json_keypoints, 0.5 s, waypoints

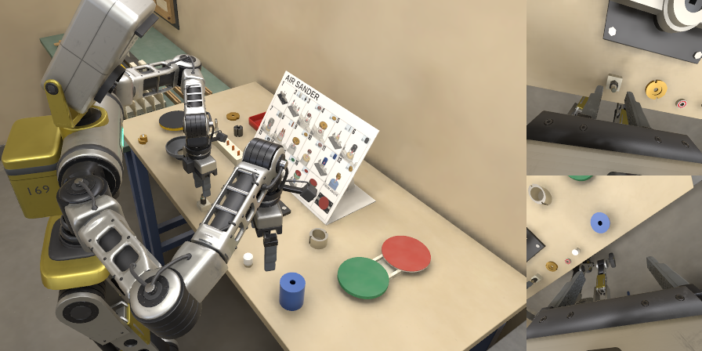R 371 -297 242, -1 0 -100, 0 -100 0, 110. L 287 106 75, 0 0 -100, 35 -94 0, 40. Base. Camera 220 -947 934, 18 77 -62, 97 -22 0
{"right": {"points": [371.3, -296.9, 361.7, 370.8, -232.0, 241.7, 370.6, -362.0, 241.8]}, "left": {"points": [286.9, 105.4, 194.7, 297.8, 77.6, 74.8, 277.0, 133.5, 74.7]}, "base": [0.0, 0.0, 0.000]}

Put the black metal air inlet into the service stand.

{"right": {"points": [371.4, -296.4, 361.4, 370.9, -231.6, 241.3, 370.7, -361.6, 241.5]}, "left": {"points": [287.4, 106.1, 152.3, 297.2, 78.4, 32.2, 276.8, 134.4, 32.4]}}
